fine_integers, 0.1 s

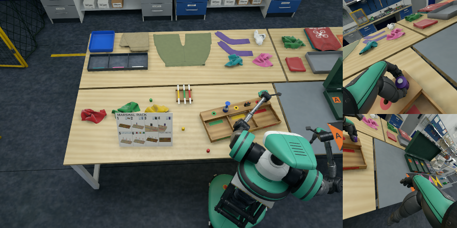R 451 -168 256, 0 0 -100, 100 0 0, 96, tips 15 -12 123, 21 106 124, 4 106 125, -13 107 122, -28 104 102. L 728 235 75, 18 -25 -95, -83 -55 -1, 29, tips 15 -24 124, 24 -67 125, 6 -68 125, -10 -43 56, -22 -42 50. Base. Camera -719 202 1725, 44 31 -84, 58 -81 0
45099,-16780,25610,22219,22207,-2,9600,1495,-1195,12309,2111,10565,12424,395,10619,12530,-1255,10669,12163,-2815,10436,10223,72812,23547,7509,26205,-14053,4217,2884,1534,-2365,12408,2406,-6737,12525,646,-6761,12489,-1036,-4295,5576,-2188,-4180,5045,0,0,0

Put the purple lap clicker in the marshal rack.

45078,-16780,25620,22219,22206,-1,9600,1493,-1193,12310,2112,10562,12425,394,10616,12531,-1256,10666,12164,-2816,10434,10224,72835,23546,7365,26206,-14054,4222,1433,1734,-3565,12108,2306,-6037,12325,646,-6161,12289,-1012,-4239,5597,-2116,-4098,5112,1,1,-5
